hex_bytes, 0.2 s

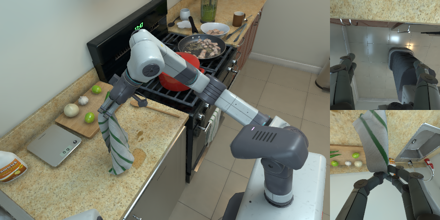R -224 481 463, -68 74 -2, -17 -18 -97, 0, tips 0 -2 146, 12 11 144, -12 6 149. L -170 638 85, 0 100 0, 51 0 86, 126, tips 0 75 145, 12 -74 147, -12 -74 147. Camera 1732, -5 73 68, 100 6 0

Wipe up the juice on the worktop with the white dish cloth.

7C879E5BF7E07EF7FEFFF800800800800800800800800800800800800800800800000800800800800800800800800800
